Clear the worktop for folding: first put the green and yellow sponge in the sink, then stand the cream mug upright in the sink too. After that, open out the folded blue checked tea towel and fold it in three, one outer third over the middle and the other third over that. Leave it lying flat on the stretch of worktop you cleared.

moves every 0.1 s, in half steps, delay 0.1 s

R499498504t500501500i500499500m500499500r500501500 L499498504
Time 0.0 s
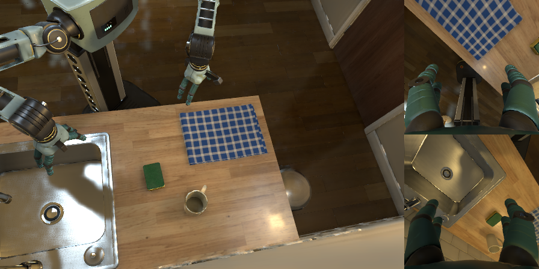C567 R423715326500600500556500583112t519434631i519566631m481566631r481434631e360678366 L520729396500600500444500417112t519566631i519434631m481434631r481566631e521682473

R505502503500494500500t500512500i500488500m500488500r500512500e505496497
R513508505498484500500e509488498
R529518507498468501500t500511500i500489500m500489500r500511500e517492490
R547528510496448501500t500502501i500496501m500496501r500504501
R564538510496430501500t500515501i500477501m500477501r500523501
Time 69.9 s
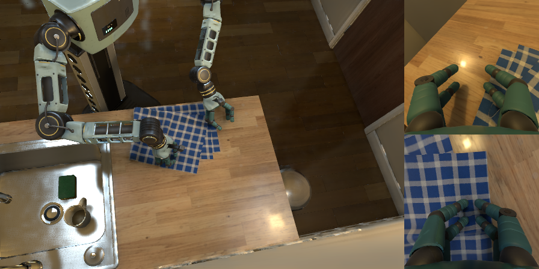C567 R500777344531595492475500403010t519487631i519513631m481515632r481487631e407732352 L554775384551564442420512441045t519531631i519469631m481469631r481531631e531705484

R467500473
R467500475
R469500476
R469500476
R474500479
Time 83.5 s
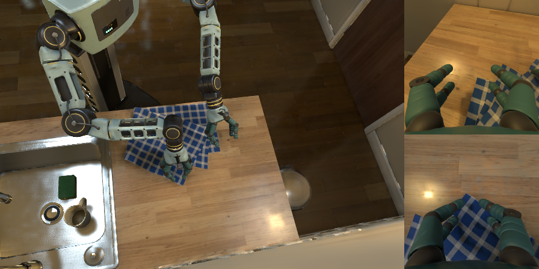C567 R509777328513587452403500476022t519481631i519519631m481537631r481467631e426733357 L552765362534565432410501455065t519541631i519460631m481459631r481541631e524705472

Rt500505500i500494500r500505500
Rt500506500i500494500r500505500
Rt500506500i500494500r500506500
Rt500506500i500494500
Rt500506500i500494500
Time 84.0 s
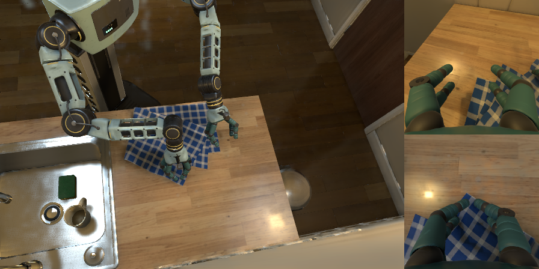C567 R509777328513587452403501476005t519490631i519511631m481537631r481469632e426733357 L552765362534565432410501455065t519541631i519460631m481459631r481541631e524705472

Rt500506500i500494500r500506500
Rt500506500i500494500
R496502501t500506499i500493499r500506499
hold
Rr500506499
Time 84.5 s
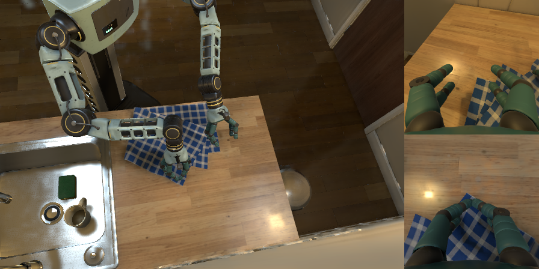C567 R509777329513587452403501476000t519495632i519507633m481537631r481471631e426733357 L552765362534565432410501455065t519541631i519460631m481459631r481541631e524705472

Ri500493498r500505500
Rr500505500
Rr500505500
Rr500505500
Rr500505500
Rr500502500
Rt500511495i500483492m500487499r500512497
R498502500t500521488i500468480m500470493r500528489
Rt500530479i500457464m500456482r500540476
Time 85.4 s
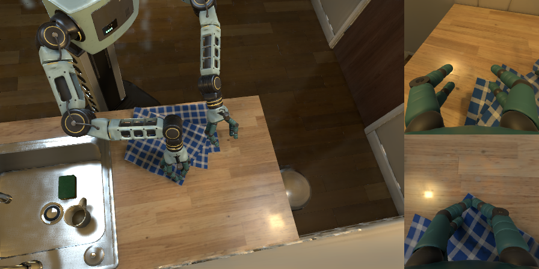C567 R509777329513587452403501476000t519495632i519507633m481536631r481478631e426733357 L552765362534565432410501455065t519541631i519460631m481459631r481541631e524705472

Rt500533476i500454459m500459479r500535476
Rt500532477m500474486r500521485
R499498504m500475486
R499500504
R500502502
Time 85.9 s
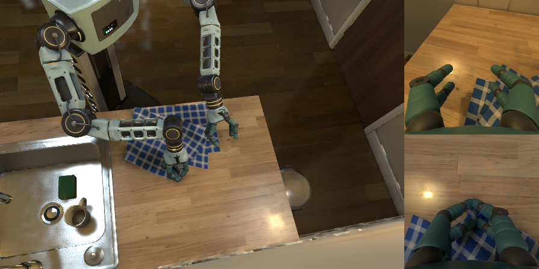C567 R509777328512587452403500476000t519497631i519506633m481513626r481499623e426733357 L552765362534565432410501455065t519541631i519460631m481459631r481541631e524704472

R500504502
hold
R497504503
hold
hold
hold
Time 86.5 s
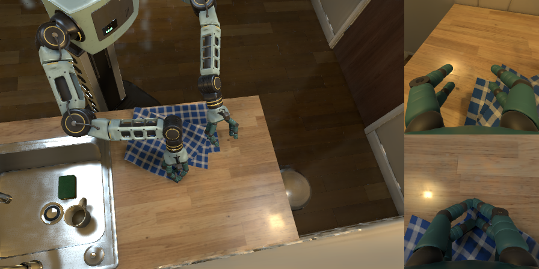C567 R509778328512587452403500476000t519497631i519506633m481513626r481499623e426733358 L552765362534565432410501455065t519541631i519460631m481459631r481541631e524704472

hold
R496494501 L498498501
R490480500 L494498500
R481460495498500500500 L487496495498500500500
R469442492498496500500 L476494488
R453436490494486499500 L457496475494504499500
R439436487492478498500 L438500460492506498500
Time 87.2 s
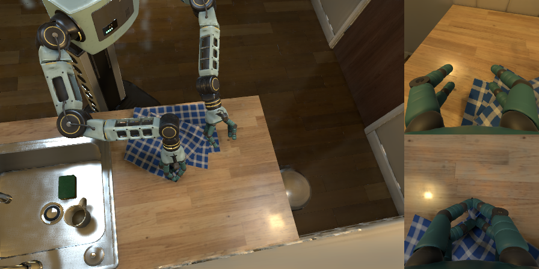C567 R506771327513586451403500474000t519497631i519506633m481513627r481500623e423732356 L550765361534564431410500455065t519541631i519460631m481459631r481541631e523705471

R430444483492472498500m500475485 L422508450492508498500e462514455
R429450480492472498500 L417512444493508496500
R429462478492472498500m500474485 L420520449495508497500
R435468480494476499500 L429524455497508497500
R446476485496480499500 L442522467498506500500
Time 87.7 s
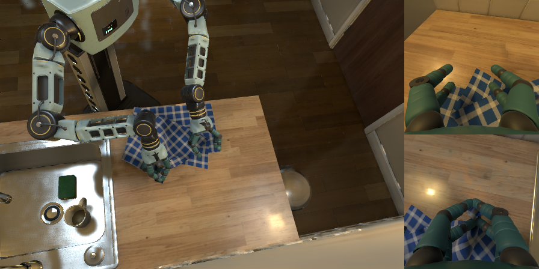C567 R492761323525583450410500456000t519497631i519506633m481513627r481500623e405726350 L535767349532561427408500460065t519541631i519460631m481459631r481541631e516707463

R461482490496486499500 L459516475
R477490494498492500500 L474510487
hold
hold
R499498504
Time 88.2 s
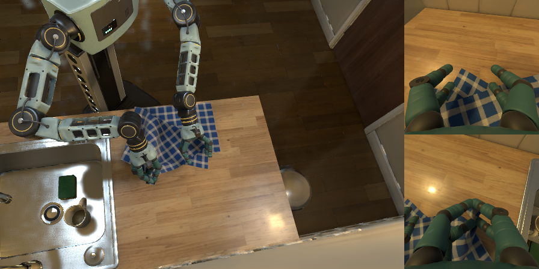C567 R486758320529582450414500449000t519497631i519506633m481513627r481500623e394722349 L528770345530560426407500462065t519541631i519460631m481459631r481541631e510711458

hold
hold
hold
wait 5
R492498517500498500500
R484496531500494500500
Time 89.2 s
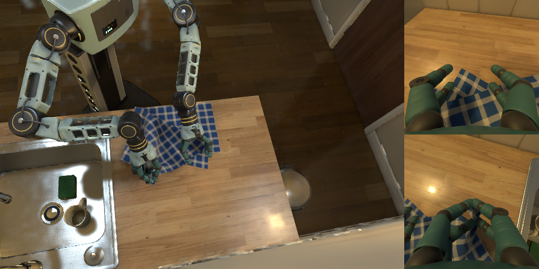C567 R486758321529582450414500449000t519497631i519506633m481513627r481500623e394722349 L528770345530560426407500462065t519541631i519460631m481459631r481541631e510711458

R471492557500490500500
R462490577500488500500
R458490593500486500500
R458492601500484500500
R464494604500482502500
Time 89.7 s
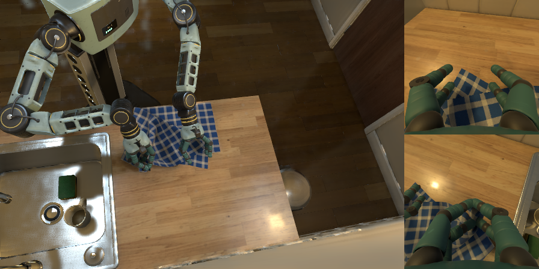C567 R480757334533581452418500443000t519497631i519506633m481513627r481500623e387719350 L528770345530560426407500462065t519541631i519460631m481459631r481541631e510711458

R469494601501482502500 L499498504
R476496587501484502500
R482498566502488500500
R490498541
R495498521
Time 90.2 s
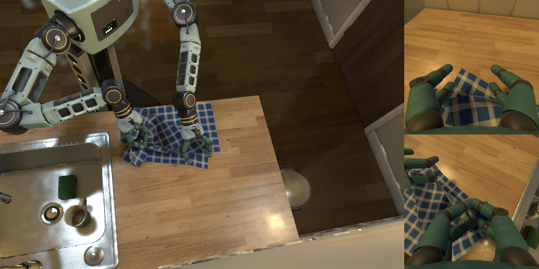C567 R474756351538581456425500434000t519497631i519506633m481513627r481500623e381716351 L528770345530560426407500462065t519541631i519460631m481459631r481541631e510712458

hold
hold
hold
hold
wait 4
L497508503
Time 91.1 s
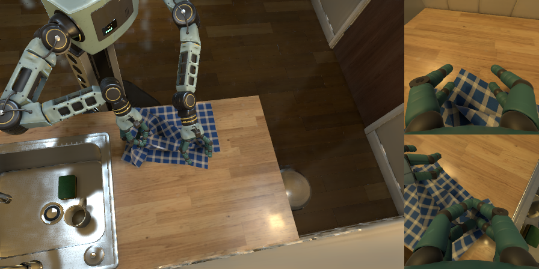C567 R474756353538582457425500434000t519497631i519506633m481513627r481500623e381716351 L528770345530560426407500462065t519541631i519460631m481459631r481541631e509711458

L495516503
L495524503
L495524503500502500500
L495518503
hold
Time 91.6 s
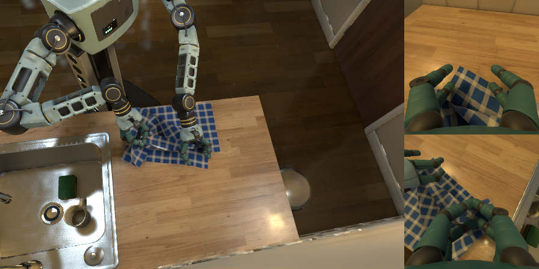C567 R474756353538582457425500434000t519497631i519506633m481513627r481500623e381716351 L527774344530560426407500463065t519541631i519460631m481459631r481541631e508714458

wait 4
L499500504
hold
L499502504
hold
L499502506
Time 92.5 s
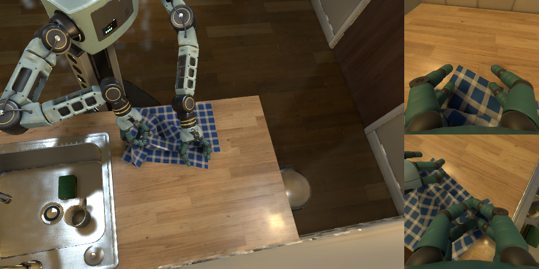C567 R474756353538582457425500434000t519497631i519506633m481513627r481500623e381716351 L527775344530560426407500463065t519541631i519460631m481459631r481541631e507715457

L499502506
hold
L499502504t500495500i500505500m500505500r500495500
hold
Lt500495500m500505500r500495500
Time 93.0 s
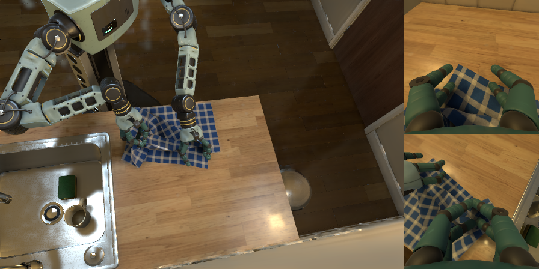C567 R474756353538582457425500434000t519497631i519506633m481513627r481500623e381716351 L527776344530560426407500463064t519540631i519460631m481460631r481541631e507715457

Lt500495500i500505500m500505500r500495500
Lt500495500i500505500m500505500r500495500
Lt500495500i500505500m500505500r500495500
L499500504t500495500i500505500m500505500r500495500
Lt500495500i500505500m500505500r500495500
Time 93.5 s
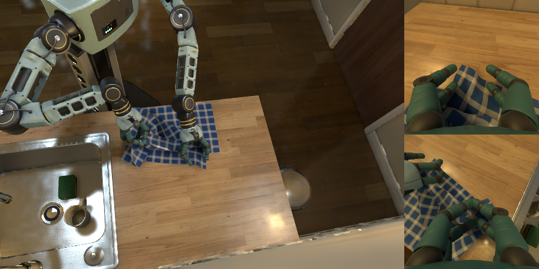C567 R474756353538582457425500434000t519497631i519506633m481513627r481500623e381716351 L527776344529560426407500463048t519532631i519467631m481466631r481536631e507716457

Lt500495500i500505500m500505500r500495500
Lt500495500i500506500m500501500r500500499
Lt500495500i500506500m500499500r500501500
Lt500495500i500506500
Lt500495500i500506500
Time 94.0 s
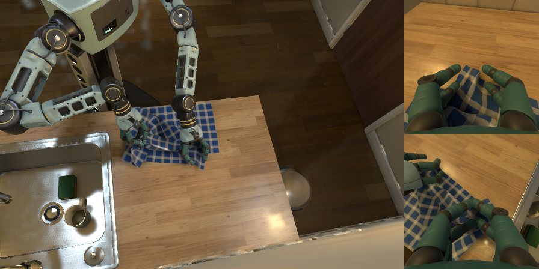C567 R474756353538582457425500434000t519497631i519506633m481513627r481500623e381716351 L527776344530560426407500463033t519524631i519475631m481469631r481534631e507716457

Lt500495500i500506500
Lt500495500i500506500
Lt500495500i500506500
Lt500495500i500506500
Lt500495500i500506500
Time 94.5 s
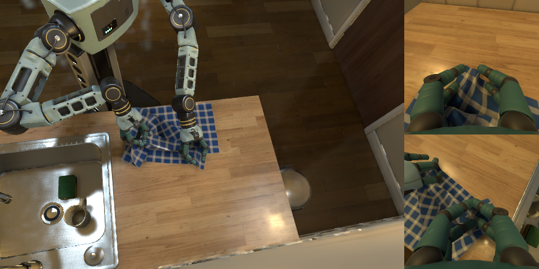C567 R474756353538582457425500434000t519497631i519506633m481513627r481500623e381716351 L527776344530560426407500463017t519517631i519483631m481469631r481534631e507715457

Lt500495500i500506500
Lt500495500i500506500
Lt500495500i500506500
Lt500495500i500506500
Lt500495500i500506500
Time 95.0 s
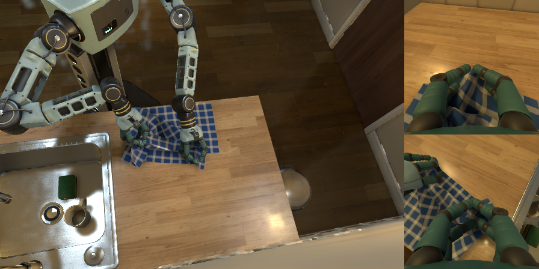C567 R474756353538582457425500434000t519497631i519506633m481513627r481500623e381716351 L527776344530560426407500463001t519509631i519492631m481469631r481534631e507715457

Lt500495500i500506499
Lt500494500i500506499
Lt500497499i500505498m500502500r500498500
Lt500490494i500517491m500515497r500485497
Lt500480488i500532480m500531490r500468491
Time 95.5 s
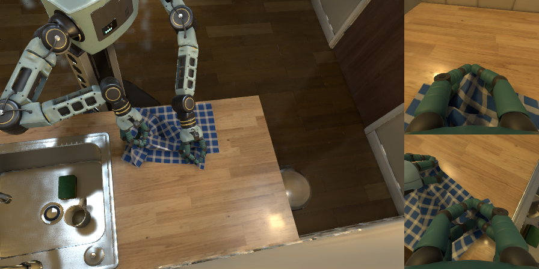C567 R474756353538582457425500434000t519497631i519506633m481513627r481500623e381716351 L527776344530560426407500463000t519506633i519493633m481469631r481534631e507715457

Lt500471480i500543465m500543479r500456480
Lt500469478i500545461m500536479r500464480
Lt500468478m500523486r500476486
Lt500496498i500510495m500494505r500504504
L499500504t500485491i500527483m500510497r500488496
L499502504t500475483i500540468m500525486r500473485
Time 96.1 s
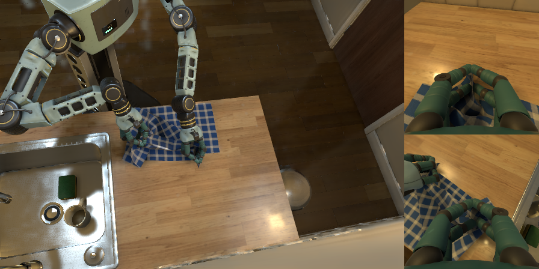C567 R474756353538582457425500434000t519497631i519506633m481513627r481500623e381716351 L527776344530560426407500463000t519504631i519494633m481493626r481509626e507716457

Lt500471479i500544461m500531478r500468478
L499502504r500469478
L499502504
hold
hold
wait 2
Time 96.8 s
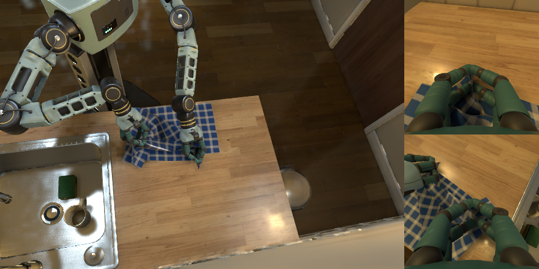C567 R474756353538582457425500434000t519497631i519506633m481513627r481500623e381716351 L527777344529560426407500463000t519503630i519495633m481493627r481508627e507716457

hold
R500498502 L499500504
R500492502e500494500 L499494504e496496499
R500482502e500484500 L499484504e496486499
R499468504e500470500 L499470504e496472499
R499454504e502456500 L499454504e498458500
R499442504e502450499 L499440506e500448500
R499434504e502444499 L499432506e502440500
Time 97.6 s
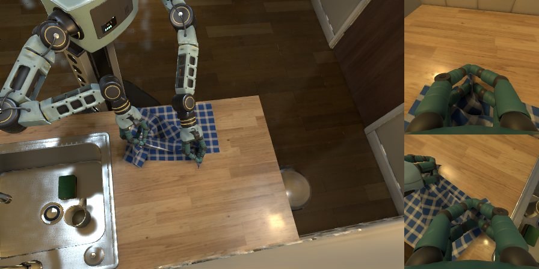C567 R474752353538582457425500434000t519497631i519506633m481513627r481500623e381712351 L527773344529560426407500463000t519503630i519495633m481493627r481508627e507712457

R499434504e502444499 L499434506e502440500
R500440502e502446499 L499442504e498448500
R500448502e502452500 L499450504e496454499
R500450502e502452500 L499448504e496454499
R499446504e502448500 L499446506e496450499
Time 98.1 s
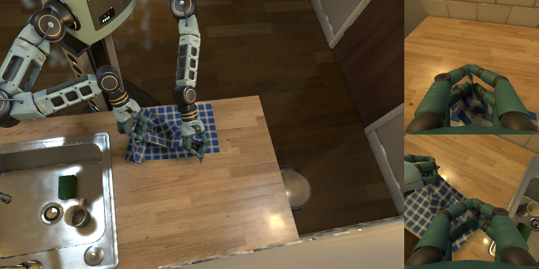C567 R474739353538582457425500434000t519497631i519506633m481513627r481500623e381700351 L527760344530560426407500463000t519503630i519495633m481493627r481508627e507700457

R499444504e500444500 L499442506e498446500
R499442504e502444500 L499442506e497446497
R499442504e500444500 L499442506e497446497
R499440504e502442500 L499440504e497444497
R500442502e502444499 L499442504e497446497
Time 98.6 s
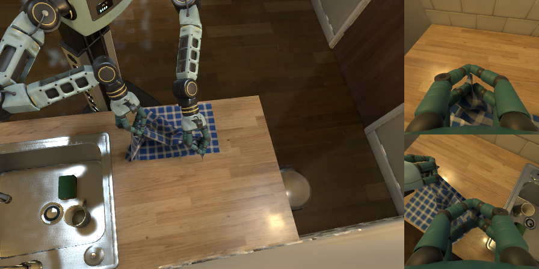C567 R474728353538582457425500434000t519497631i519506633m481513627r481500623e381689351 L527749344530560426407500463000t519503630i519495633m481493627r481508627e508688457

R500446502e502450500 L499446504e497450497
R499450504e502452500 L499450506e496454499
R499446504e502448500 L499444506e496450499
R499442504e502444500 L499442506e496446499
R499442504e500442500 L499442506e495446497
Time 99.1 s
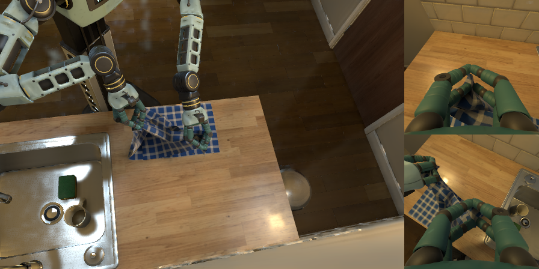C567 R474717353538582457425500434000t519497631i519506633m481513627r481500623e381678351 L527738344530560426407500463000t519503630i519495633m481493627r481508627e508677457

R499450504e500444500 L499450506e493450496
R499462504e500454500 L499460506e491462496
R500476502e500470500 L499474504e493476496
hold
hold
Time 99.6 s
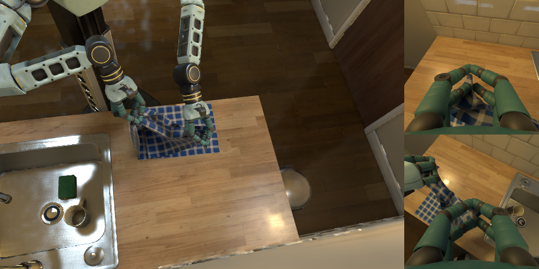C567 R474707353538582457425500434000t519497631i519506633m481513627r481500623e381667351 L527728344529560426407500463000t519503630i519495633m481493627r481508627e507667457

hold
R499496504
hold
hold
hold
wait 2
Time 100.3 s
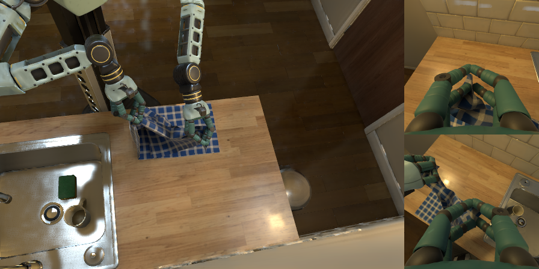C567 R474707353538582457425500434000t519497631i519506633m481513627r481500623e381667351 L527728344530560426407500463000t519503630i519495633m481493627r481508627e507667457

hold
R500490498498498500500 L500490510500494500500
R500482492498496500500 L502480515501488502500
R501468480497492497500 L507462522501478502500
R501456471495488495500 L514446528503468505500
R503444462494486492500 L517432533503460505500
R504438458494484492500 L518426535505456505500
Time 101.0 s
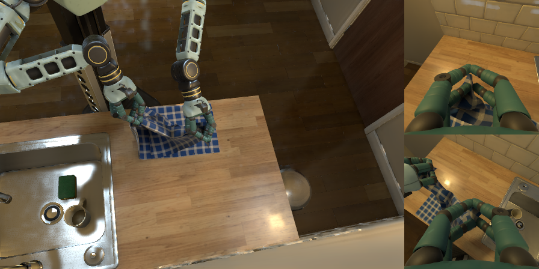C567 R474703349541581457428500431000t519497631i519506633m481513627r481500623e379664351 L529723347536561430411499454000t519503630i519495633m481493627r481508627e509663458

R505434456494484492500 L520424536507454506500
R505436454494484492500 L522424536507452506500
R505434454494484492500 L522424536507452506500
R505434454494484492500 L522424536507450506500
R505434454494482492500 L520422536507452506500
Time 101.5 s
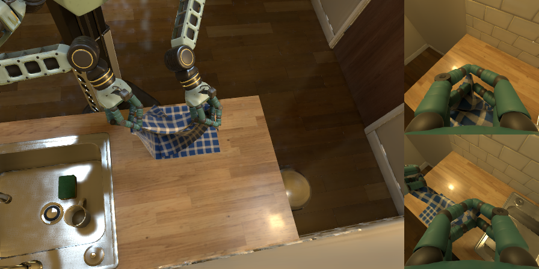C567 R476690340550577459436501423000t519497631i519506633m481513627r481500623e373657353 L534708354554566447431498428000t519503630i519495633m481493627r481508627e509653458

R505434454492484492500 L520422536505452505500
R507432454492484492500 L522420536505454503500
R512428451490486489500 L524414537502458499500
R525422449489490485500 L526406535500468494500
R538414446488492481500 L531396532497478487500
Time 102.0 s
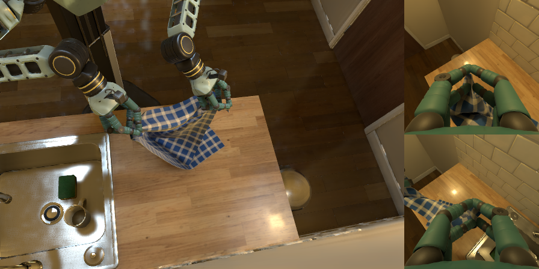C567 R477676329558572462445500416000t519497631i519506633m481513627r481500623e371654354 L539692360565569469458499409000t519503630i519495633m481493627r481508627e504647454

R551406443485496478500 L535386531493486480500
R560402441483498475500 L538378530492492473500
R564400440482500473500 L538376530491498471500
R566398440482502473500 L538376528491500471500
R572400444481502470500 L537378524489500470500
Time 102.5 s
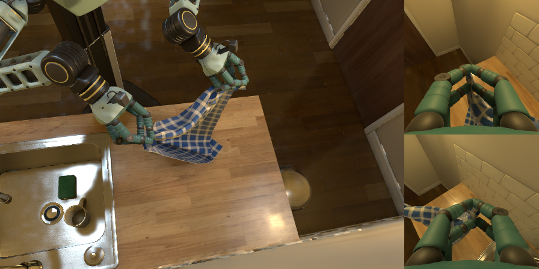C567 R488657316570559459449500414000t519497631i519506633m481513627r481500623e382660350 L546668366577558473468500405000t519503630i519495633m481493627r481508627e505636458

R577404447481502470500 L536382519489500468500
R584408451481502470500 L538386514489498468500
R590410452481502470500 L539392508489500468500
R594414455481502470500 L540394506487500468500
R595416460481502470500 L538398505488500466500
